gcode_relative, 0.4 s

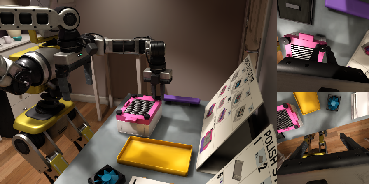R 282 -192 1064, 0 0 -100, 0 -100 0, 110. L 437 129 900, 0 0 -100, 100 1 0, 23. Base. Camera 710 -734 1351, -35 83 -43, 93 36 -6

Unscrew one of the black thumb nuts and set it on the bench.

T2 G91 G1 X-0.5 Y-0.7 Z2.2 A0.0 B0.0 C0.0 S19.4
